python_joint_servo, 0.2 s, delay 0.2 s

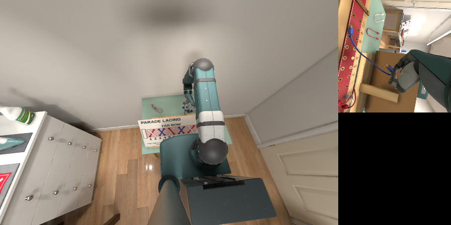R joints 4 70 82 94 119, 395 0 177, -56 56 -61, -75 -65 10, 0, tips 17 38 107, 19 52 108, 7 45 64. Torso joints 833. Base. Head -6 63. Camera 2 166 965, 45 -4 -89, -10 -100 0
arm.servo_j([0.063, 1.221, 1.423, 1.632, 2.085])
arm.gripper.move(0.000)
arm.move_thumb(0.017, 0.038, 0.107)
arm.move_index(0.019, 0.052, 0.108)
arm.move_middle(0.007, 0.045, 0.064)
torso.move(0.833)
base.move(0.000, 0.000, 0.000)
head.move(-0.098, 1.101)

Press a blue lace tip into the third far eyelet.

arm.servo_j([-0.159, 1.541, 1.080, 1.751, 1.859])
arm.move_thumb(0.018, 0.045, 0.103)
arm.move_index(0.020, 0.045, 0.104)
arm.move_middle(0.007, 0.045, 0.063)
